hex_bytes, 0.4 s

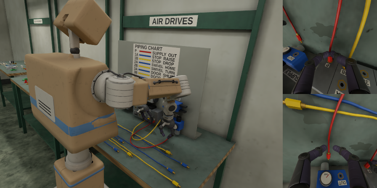R 189 587 982, 4 97 23, -79 -11 61, 15, tips 0 -16 146, 0 16 147. L 98 582 1154, 51 86 -4, -68 43 60, 0, tips 0 8 147, 0 -7 146. Base. Camera 631, 2 31 95, 100 -6 0

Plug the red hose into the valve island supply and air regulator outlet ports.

7AF7EF833800800800E48800800800800800800800800800800800800FFF800800800800800800800800800
